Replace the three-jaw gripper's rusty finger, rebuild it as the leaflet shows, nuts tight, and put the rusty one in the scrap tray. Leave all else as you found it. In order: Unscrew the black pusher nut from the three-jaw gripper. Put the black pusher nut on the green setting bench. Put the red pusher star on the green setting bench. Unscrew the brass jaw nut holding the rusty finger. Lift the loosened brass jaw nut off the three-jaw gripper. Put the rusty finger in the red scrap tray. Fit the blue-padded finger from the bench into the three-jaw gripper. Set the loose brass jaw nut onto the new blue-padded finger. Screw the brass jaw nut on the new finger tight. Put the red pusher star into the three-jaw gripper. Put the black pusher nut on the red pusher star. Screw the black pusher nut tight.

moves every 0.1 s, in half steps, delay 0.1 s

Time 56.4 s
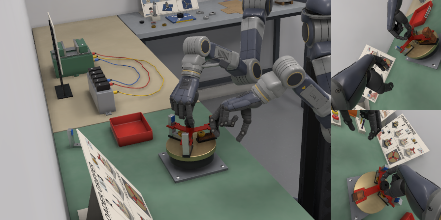C526 R507667567500600500454500411005t499533625i529561625m507544570r490541562l478540556e563657636 L532658525473594478595522476046t515484624i524423625m506423625r490460566l478461560e618671548

Rt499498500i502504500
Rt505494500i496507500
Rt512492500i488508500
Rt516492500i484507500
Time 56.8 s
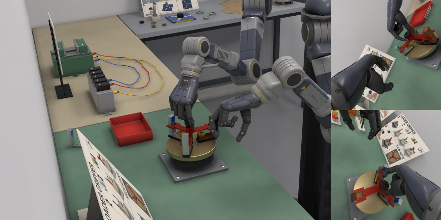C526 R506668567500600500454500411010t498530625i532565625m507544570r490541562l478540556e563657636 L532658525473594478595522476046t515484624i524423625m506423625r490460566l478461560e618671548

Rt513496499i488502499
Rt508504499i494495499
Rt503512498i499488498
Rt502516497i501485497
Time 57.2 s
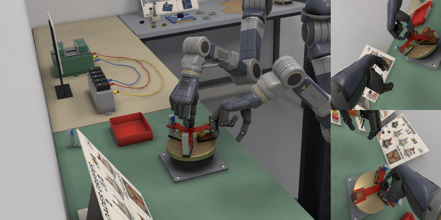C526 R506668567500600500454500411017t514525624i516570625m507544570r490541562l478540556e563657636 L532658525473594478595522476046t515484624i524423625m506423625r490460566l478461560e618671548

Rt498514497i502486497
hold
Rt497514497i504486497
Rt496515497i504486496
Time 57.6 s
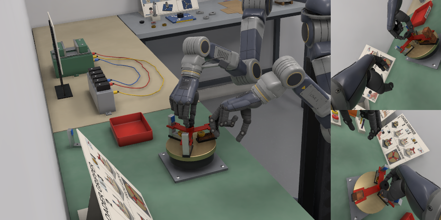C526 R507668567500600500454500411014t513527624i516567625m507544570r490541562l478540556e563657636 L532658525473594478595522476046t515484624i524423625m506423625r490460566l478461560e618671548

Rt497517497i505485496
Rt498518497i504485496
Rt499518497i503484496
Rt501518497
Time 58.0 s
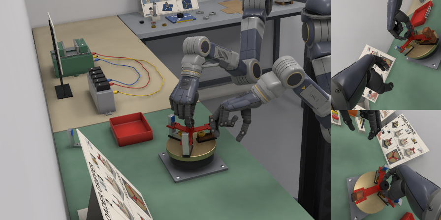C526 R507667567500600500454500411012t507529625i522566625m507544570r490541562l478540556e563657636 L532658525473594478595522476046t515484624i524423625m506423625r490460566l478461560e618671548

Rt502518498i498485496
Rt496503500i503499500
Rt495500500i505501500
Rt497498500i504503500
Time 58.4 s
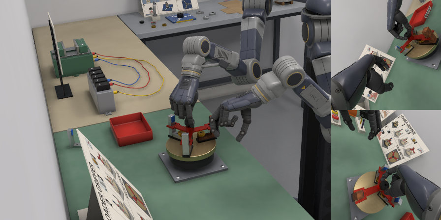C526 R507667567500600500454500411005t500533625i529561625m507544570r490541562l478540556e563657636 L532658525473594478595522476046t515484624i524423625m506423625r490460566l478461560e618671548

Rt502496500i499506500
Rt509493500i491508500
Rt515492500i485508500
Rt515493500i486505500
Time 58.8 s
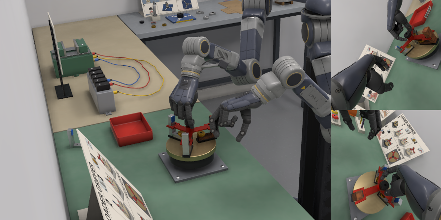C526 R506668567500600500454500411010t498531625i531566625m507544570r490541562l478540556e563657636 L532658525473594478595522476046t515484624i524423625m506423625r490460566l478461560e618671548

Rt510500499i491498499
Rt505509498i497490498
Rt502515497i500485497
Rt498515497i502486497
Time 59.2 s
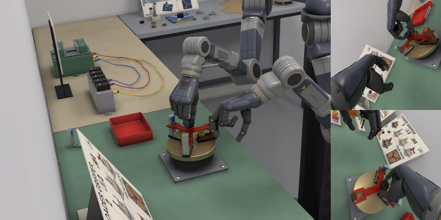C526 R507668567500600500454500411017t514525624i516570625m507544570r490541562l478540556e563657636 L532658525473594478595522476046t515484624i524423625m506423625r490460566l478461560e618671548

hold
Rt497514497i504486497
Rt497515497i504486497
Rt497516497i505485497
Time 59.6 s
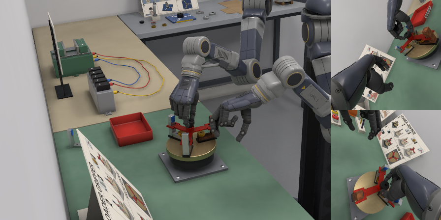C526 R507668567500600500454500411014t512527624i516568625m507544570r490541562l478540556e563657636 L532658525473594478595522476046t515484624i524423625m506423625r490460566l478461560e618671548

Rt498517497i505485496
Rt499518497i504485496
Rt500518498i501484496
Rt502518498i499485496
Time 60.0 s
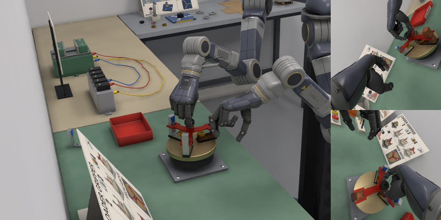C526 R507667567500600500454500411009t504530624i526564625m507544570r490541562l478540556e563657636 L532658525473594478595522476046t515484624i524423625m506423625r490460566l478461560e618671548

Rt497503500i503498500
Rt496500500i504501500
Rt496499500i504503500
Rt500497500i501504500
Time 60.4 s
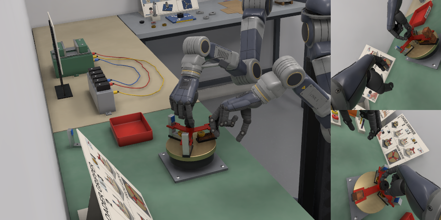C526 R507667567500600500454500411006t498532625i531562625m507544570r490541562l478540556e563657636 L532658525473594478595522476046t515484624i524423625m506423625r490460566l478461560e618671548

Rt506493500i494507500
Rt513491500i487508500
Rt516492500i485507500
Rt512498499i489501499
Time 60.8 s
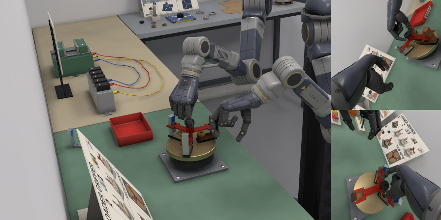C526 R506668567500600500454500411012t500529625i529567625m507544570r490541562l478540556e563657636 L532658525473594478595522476046t515484624i524423625m506423625r490460566l478461560e618671548

Rt507506499i495493499
Rt502514498i499486498
Rt501516497i501485497
Rt498514497i502486497
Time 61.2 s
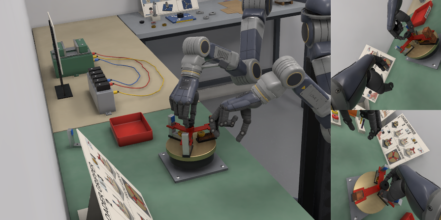C526 R506668567500600500454500411016t515526624i516569625m507544570r490541562l478540556e563657636 L532658525473594478595522476046t515484624i524423625m506423625r490460566l478461560e618671548

Rt497514496i503486496
Rt496515496i504486496
Rt497516497i505485496
Rt497517497i505485496
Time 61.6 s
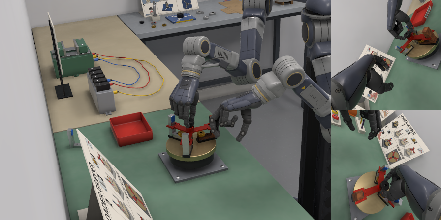C526 R507668567500600500454500411014t511527624i517567625m507544570r490541562l478540556e563657636 L532658525473594478595522476046t515484624i524423625m506423625r490460566l478461560e618671548

Rt498518497i504484496
Rt499518497i502484496
Rt501518498i500484496
hold
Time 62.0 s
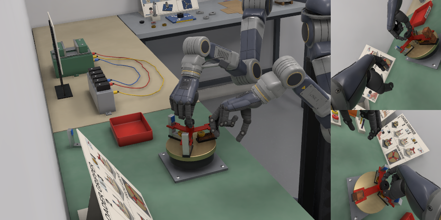C526 R507667567500600500454500411008t502531624i526564625m507544570r490541562l478540556e563657636 L532658525473594478595522476046t515484624i524423625m506423625r490460566l478461560e618671548

Rt505510500i499491498
Rt500503500i502498499
Rt496498500i504503500
Rt497497500i502504500
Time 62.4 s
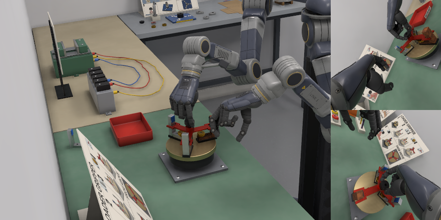C526 R507667567500600500454500411004t499533625i530561625m507544570r490541562l478540556e563657636 L532658525473594478595522476046t515484624i524423625m506423625r490460566l478461560e618671548

Rt504494499i496508500
Rt512492500i489509500
Rt516492500i485507500
Rt499501500i501499500
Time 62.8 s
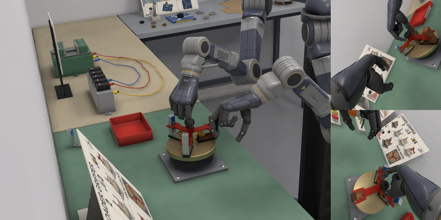C526 R506668567500600500454500411011t500530625i530567625m507544570r490541562l478540556e563657636 L532658525473594478595522476046t515484624i524423625m506423625r490460566l478461560e618671548

Rt502499500i499499500m500499502r500500501l500500501
Rt506497499i495500500m499499505r500499503l500500502
hold
Rl500500502
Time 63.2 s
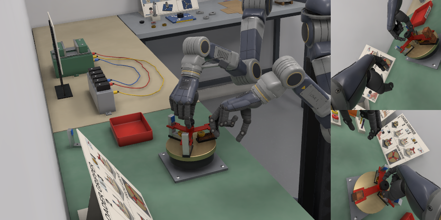C526 R506668567500600500454500411016t507526625i523570625m507544571r490541563l478540556e563657636 L532658525473594478595522476046t515484624i524423625m506423625r490460566l478461560e618671548

Rt502506500i498497500r500500501l501499502
Rt500505500i499496500
Rt500505500i499496500
Rt500501500i499500500
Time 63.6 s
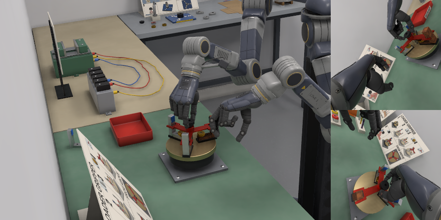C526 R507668567500600500454500411016t515525624i515570625m506543574r491540566l479539559e563657636 L532658525473594478595522476046t515484624i524423625m506423625r490460566l478461560e618671548

Rt500505499i500496499m500500499
Rt501509498i501491498m500500497r499500498l500500498
Rt501512497i502488497r500500497
Rm500500497l501500497
Rm500500497r500500497
Rt501512497m500500497r500500497l501501497
Rm500500497
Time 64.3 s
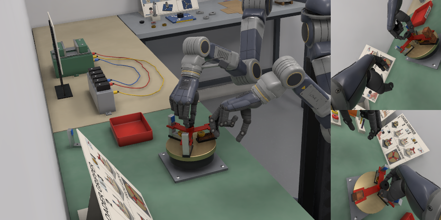C526 R507668567500600500454500411014t515527624i516568625m506543570r491540563l479539557e563657636 L532658525473594478595522476046t515484624i524423625m506423625r490460566l478461560e618671548

Rm500500497r500500497l500500498
Rm500500497l500500498
Rm500500497r500501497l500500498
hold
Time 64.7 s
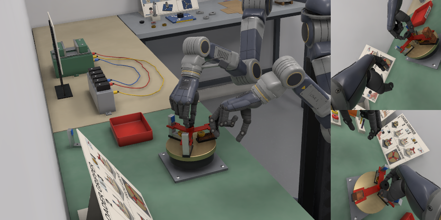C526 R507668567500600500454500411014t515527624i516568625m506544567r491540559l479540554e563657636 L532658525473594478595522476046t515484624i524423625m506423625r490460566l478461560e618671548

Rm500501498l500501498
Rm500501498r499501499
hold
hold
Rr500501499l500501500
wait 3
Rt501507498i501493498m500500501r500500501l500500501
Rt500496500i500504500m500500502r500499502l500499502
Rt500495500i500505500m500500503r500499503
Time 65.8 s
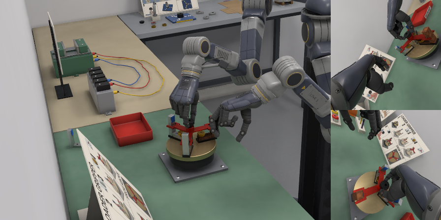C526 R507668567500600500454500411015t516527624i516568625m506545563r490542556l478542551e563657636 L532658525473594478595522476046t515484624i524423625m506423625r490460566l478461560e618671548

Ri499504500m500500503l501499502
Rt501498500r500500502
Rt502499500i498500500m500500502l501500502
Rt502501500i499499500r500500502
Rt501505500i500495500m500500502
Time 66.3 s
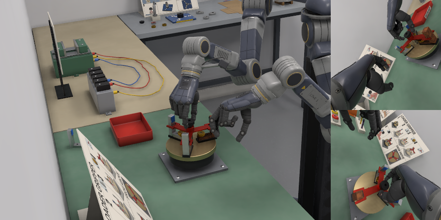C526 R506668567500600500454500411021t517522624i514573625m506544567r490541560l479540555e563657636 L532658525473594478595522476046t515484624i524423625m506423625r490460566l478461560e618671548

Rt500512498i501488498
Rt500516497i502484497
Rt497514497i502486497l500500501
Rt496513497i503486497m500500501r500500501
Rt496513497i504486497
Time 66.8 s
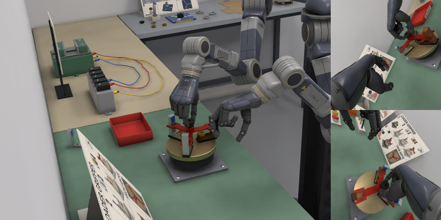C526 R507668567500600500454500411014t517527624i515568625m506544568r490541561l479541555e563657636 L532658525473594478595522476046t515484624i524423625m506423625r490460566l478461560e618671548

Rt495514497i505486496
Rt495515497i505485496
Rt495517497i505485496
Rt497518497i504484496
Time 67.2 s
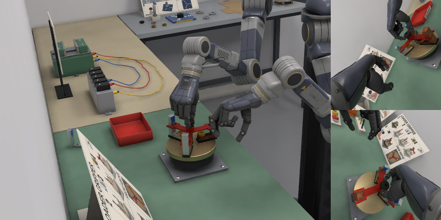C526 R507667567500600500454500411013t511527624i521567625m506544569r490541562l479541556e563657636 L532658525473594478595522476046t515484624i524423625m506423625r490460566l478461560e618671548

Rt499518497i502484496
Rt501518497i499485496m500500501
Rt496503500i503499500
Rt495500500i504502500
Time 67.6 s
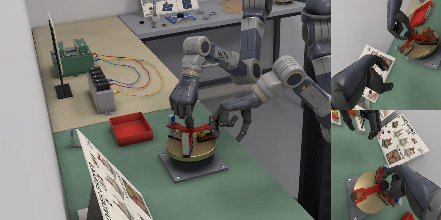C526 R507667567500600500454500411005t501533624i530561625m506544569r490541562l479541556e563657636 L532658525473594478595522476046t515484624i524423625m506423625r490460566l478461560e618671548

Rt496498500i504503500
Rt501496500i500506500
Rt509492500i492508500
Rt516491500i484509500
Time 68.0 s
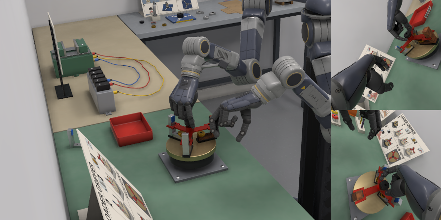C526 R506668567500600500454500411008t497531624i534564625m506544570r490541562l479541556e563657636 L532658525473594478595522476046t515484624i524423625m506423625r490460566l478461560e618671548

Rt517493500i483506500
Rt512500500i489499500
Rt506508499i497491499
Rt502515497i501485497
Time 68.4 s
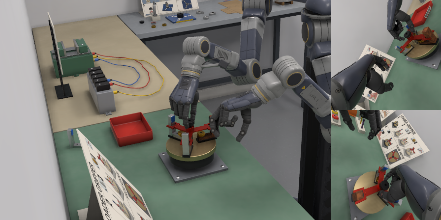C526 R507668567500600500454500411020t514523624i517573625m506544570r490541562l479541556e563657636 L532658525473594478595522476046t515484624i524423625m506423625r490460566l478461560e618671548

Rt497514497i502485497
hold
Rt496513497i503486497
Rt496514496i504486496
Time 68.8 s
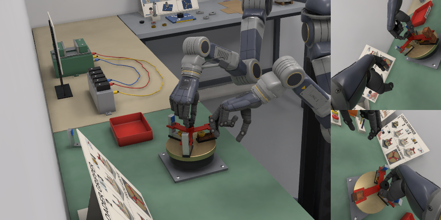C526 R507668567500600500454500411014t516527624i515568625m506544570r490541562l479541556e563657636 L532658525473594478595522476046t515484624i524423625m506423625r490460566l478461560e618671548

Rt495515496i505486496
Rt495516497i505485496
Rt496518497i505485496
Ri503484496
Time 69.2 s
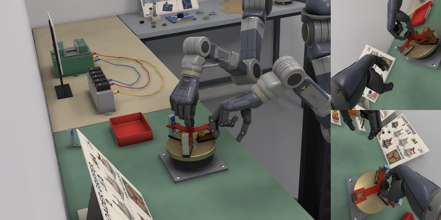C526 R507668567500600500454500411013t511527624i520567625m506544570r490541562l479541556e563657636 L532658525473594478595522476046t515484624i524423625m506423625r490460566l478461560e618671548

Rt502518498i501485496
Rt497504500i504497500
Rt496501500i504501500
Rt496498500i504503500
